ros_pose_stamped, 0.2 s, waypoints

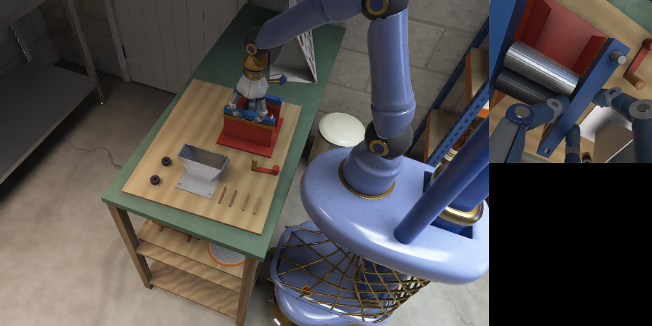R 447 -78 151, 1 -2 -100, -7 100 -2, 34, tips 0 -10 147, 26 19 147, -26 19 146. Base. Camera 217 706 938, 17 -59 -79, -93 -35 6
pose: {position: {x: 0.4473, y: -0.0781, z: 0.1512}, orientation: {x: -0.035, y: 0.999, z: -0.010, w: 0.006}}
gripper: {position: 0.0335}
thumb: {thumb_x: 0.0000, thumb_y: -0.0096, thumb_z: 0.1469}
index: {index_x: 0.0262, index_y: 0.0189, index_z: 0.1470}
middle: {middle_x: -0.0264, middle_y: 0.0187, middle_z: 0.1464}
base: {forward: 0.0000, left: 0.0000, turn_left: 0.000}

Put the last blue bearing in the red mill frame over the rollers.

pose: {position: {x: 0.4466, y: -0.0763, z: 0.1508}, orientation: {x: -0.035, y: 0.999, z: -0.009, w: 0.006}}
gripper: {position: 0.0371}
thumb: {thumb_x: 0.0000, thumb_y: -0.0122, thumb_z: 0.1470}
index: {index_x: 0.0283, index_y: 0.0201, index_z: 0.1472}
middle: {middle_x: -0.0284, middle_y: 0.0200, middle_z: 0.1464}
base: {forward: 0.0000, left: 0.0005, turn_left: 0.000}
